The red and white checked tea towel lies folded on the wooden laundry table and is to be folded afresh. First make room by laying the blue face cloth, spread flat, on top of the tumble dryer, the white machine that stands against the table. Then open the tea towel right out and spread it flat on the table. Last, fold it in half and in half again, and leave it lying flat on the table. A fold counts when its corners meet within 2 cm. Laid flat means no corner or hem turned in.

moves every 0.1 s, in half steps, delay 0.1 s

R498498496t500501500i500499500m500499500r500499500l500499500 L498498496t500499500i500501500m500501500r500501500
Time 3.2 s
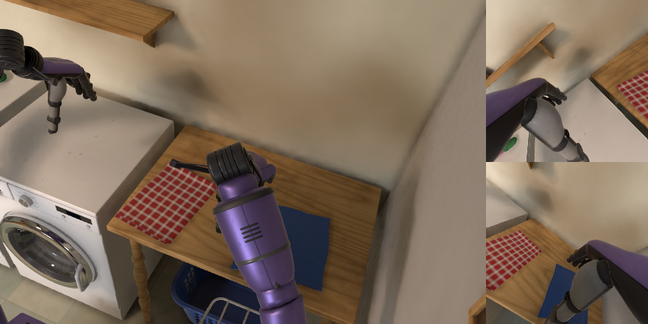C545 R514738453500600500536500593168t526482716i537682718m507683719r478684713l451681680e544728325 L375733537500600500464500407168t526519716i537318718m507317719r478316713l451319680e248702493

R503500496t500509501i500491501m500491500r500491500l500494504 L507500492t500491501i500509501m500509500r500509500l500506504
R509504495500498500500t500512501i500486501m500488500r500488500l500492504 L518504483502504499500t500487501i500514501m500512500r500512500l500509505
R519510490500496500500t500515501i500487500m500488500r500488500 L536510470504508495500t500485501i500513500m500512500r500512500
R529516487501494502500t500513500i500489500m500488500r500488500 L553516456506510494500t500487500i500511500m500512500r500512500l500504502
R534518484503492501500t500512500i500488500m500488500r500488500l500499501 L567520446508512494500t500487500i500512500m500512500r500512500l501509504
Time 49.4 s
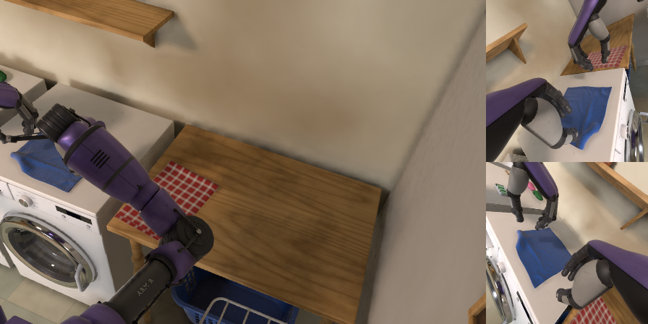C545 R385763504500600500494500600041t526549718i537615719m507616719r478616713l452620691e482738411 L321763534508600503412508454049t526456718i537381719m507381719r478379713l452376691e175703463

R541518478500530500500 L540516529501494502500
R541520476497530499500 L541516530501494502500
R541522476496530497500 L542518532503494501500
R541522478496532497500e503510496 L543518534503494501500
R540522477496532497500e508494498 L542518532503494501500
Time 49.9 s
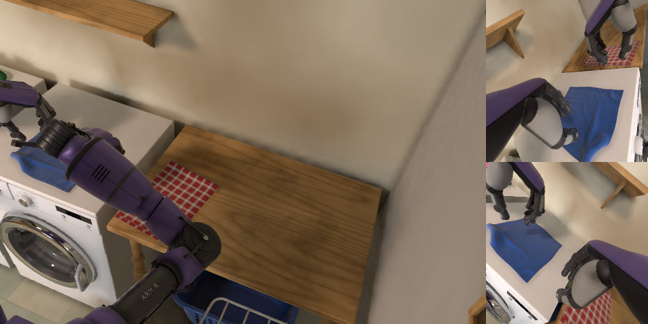C545 R397769498499600502524499597041t526549718i537615719m507616719r478616713l452620691e487740407 L333768543505600501414505449050t526456718i537380719m507380719r478379713l452376691e188704472

R541520476495532496500e515476499 L542516532504494500500
R541520476495532496500e515466499 L542516532504492500500e563504537
R541520476495532498500e515466499 L543516529504492500500
R541520476495530498500e513468500 L544516531504494500500
R544520477494530497500e512470501 L542518532504494500500
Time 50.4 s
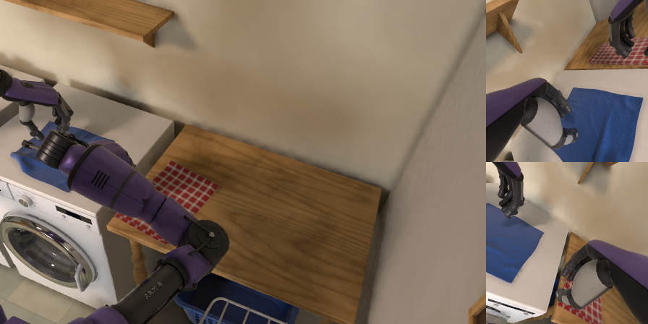C545 R408775492499600502554499584041t526549718i537615719m507616719r478616713l452620691e492734405 L345773553503600500417502444050t526456718i537380719m507380719r478379713l452376691e202704481

R542518477496532497500e509472500 L542518532503494501500
R540518477496532497500e507470501 L542516532504494500500
R541520476495532498500e507470501 L542516532504494500500
R542520477495530498500e505474502 L541520530504492500500
R537516480495526498500e504468503 L537522528504494500500
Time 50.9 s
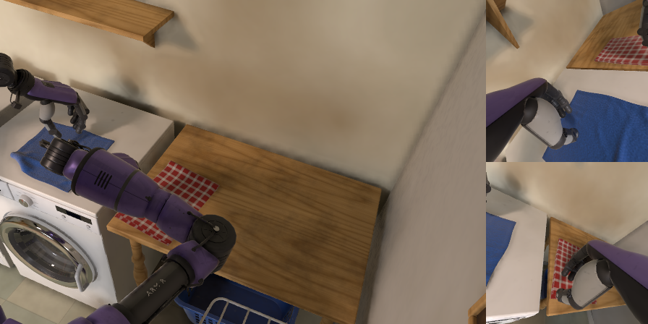C545 R420781486499600502577499563041t526549718i537615719m507616719r478616713l452620691e497726403 L356779562500600498420499440050t526456718i537380719m507380719r478379713l452376691e217705487

R529512482495522498500e502466504 L529522521504496500500
R518504488496514497500e498468505 L518522513
R507502492496506497500e495476507 L507526505
R503498496496502497500 L501530502505498497500
L499526498
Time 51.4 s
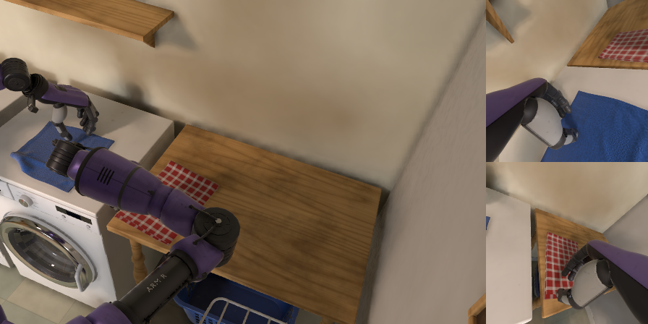C545 R426785483500600501586500551041t526549718i537615719m507616719r478616713l452620691e500718403 L362786568499600499422499438050t526456718i537380719m507380719r478379713l452376691e227707490

L500518496
L500510496
L498504496
hold
hold
L503504501i500499500
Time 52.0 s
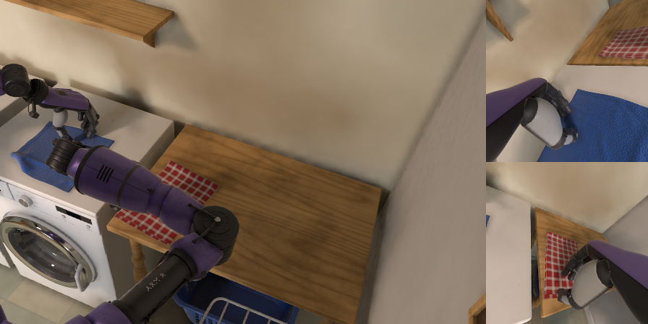C545 R426784483500600500586500551041t526549718i537615719m507616719r478616713l452620691e499717403 L362790568500600500422500437050t526456718i537381719m507380719r478379713l452376691e225710490

L508504507
L517504516m500499501
L525504521
L529504525
L530504527i501498501
